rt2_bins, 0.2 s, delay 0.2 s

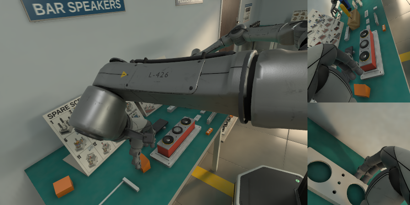R 791 -576 16, 0 0 -100, 98 -22 0, 56, tips 12 13 134, 26 85 135, 7 85 135, -11 44 66. L 562 504 215, 1 0 -100, -16 99 0, 65, tips 12 -11 134, 26 -91 136, 7 -91 135, -11 -43 71. Base. Camera 354 772 565, 44 -75 -49, -89 -45 -11

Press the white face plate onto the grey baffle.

0 128 128 138 128 128 128 154 128 128 128 128 128 128 128 128 128 128 128 126 128 128 128 128 128 128 95 128 128 128 128 128 128 128 128 128 128 128 128 128 128 128
